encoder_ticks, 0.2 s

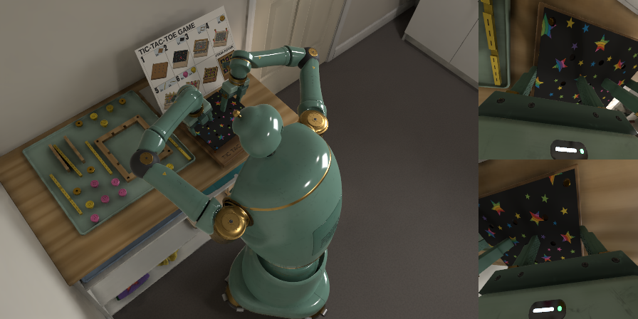R joints 119 59 -79 121 -110 110 36, 495 -212 66, 3 22 -98, -12 -97 -22, 77. L joints 129 11 -92 94 137 -91 102, 515 -59 67, -3 -23 -97, -12 -96 24, 77. Torso joints 101. Base. Camera -136 663 1386, 29 -44 -85, -79 -61 5
3402,2722,1152,3427,798,3305,2453,77,3517,2171,996,3116,3605,1010,3208,77,101,0,0,2048

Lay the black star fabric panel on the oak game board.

3392,2720,1157,3429,804,3290,2459,75,3511,2170,1000,3118,3595,1024,3207,75,101,0,0,2048
